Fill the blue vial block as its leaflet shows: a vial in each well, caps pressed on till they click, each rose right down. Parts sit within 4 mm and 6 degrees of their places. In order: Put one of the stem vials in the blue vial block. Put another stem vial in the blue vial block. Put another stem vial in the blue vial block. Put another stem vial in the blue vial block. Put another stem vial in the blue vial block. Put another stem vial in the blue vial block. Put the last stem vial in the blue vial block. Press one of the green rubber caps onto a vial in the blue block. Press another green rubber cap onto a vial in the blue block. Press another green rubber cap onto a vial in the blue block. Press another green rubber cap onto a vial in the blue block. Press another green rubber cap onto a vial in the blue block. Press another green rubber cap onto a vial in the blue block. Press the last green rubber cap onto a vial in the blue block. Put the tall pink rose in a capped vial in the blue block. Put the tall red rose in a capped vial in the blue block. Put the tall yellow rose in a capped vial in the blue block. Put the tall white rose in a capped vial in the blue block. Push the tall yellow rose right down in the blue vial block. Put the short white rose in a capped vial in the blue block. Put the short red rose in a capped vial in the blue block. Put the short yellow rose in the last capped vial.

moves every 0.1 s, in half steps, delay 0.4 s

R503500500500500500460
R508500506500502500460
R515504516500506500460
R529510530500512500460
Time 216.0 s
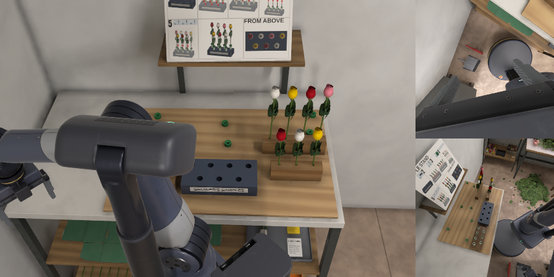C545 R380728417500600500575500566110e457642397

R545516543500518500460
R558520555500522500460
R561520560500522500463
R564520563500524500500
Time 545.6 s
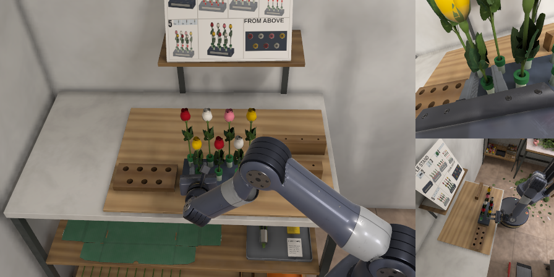C545 R483773488498527596600500503028e526686413

R502496479
R503496475
R502494465
R501490455
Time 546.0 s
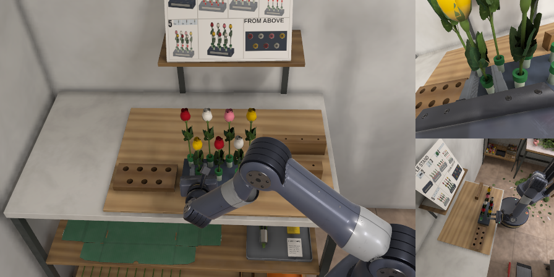C545 R483772486497527596600500503028e526685412

R501486449
R504482449
R504482452
R502480453
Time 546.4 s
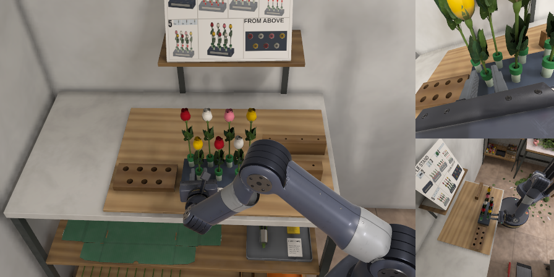C545 R483772480497527596600500503028e526684408

R502480453
R505478453
R504476455
R504476455
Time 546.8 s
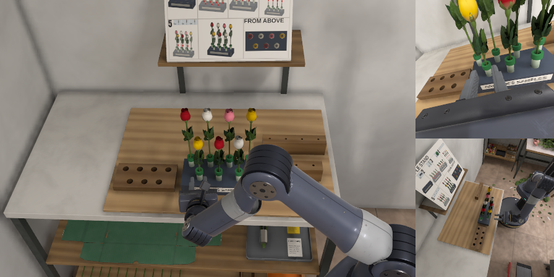C545 R483769469497527596600500503028e526680401

R502478456
R502482465
R505488476
R503492486
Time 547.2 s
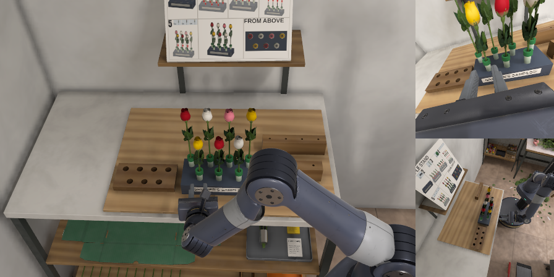C545 R483764459497527596600500503028e528675395

hold
hold
hold
hold
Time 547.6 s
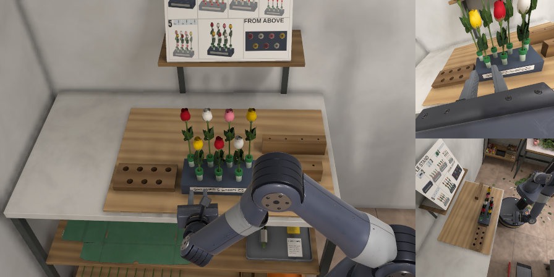C545 R484760451497527596600500503028e529672389

hold
hold
hold
hold
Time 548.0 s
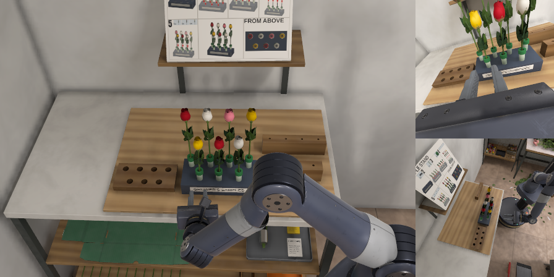C545 R484760450498527596600500503028e530672389

hold
hold
hold
hold
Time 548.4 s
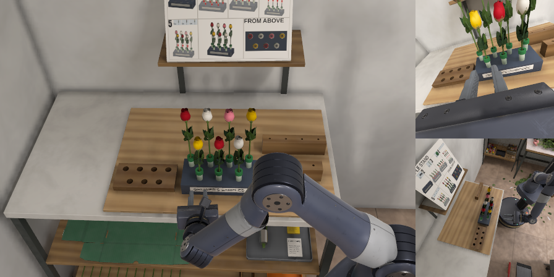C545 R484760450498527596600500503028e530672389

hold
hold
hold
hold
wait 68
done
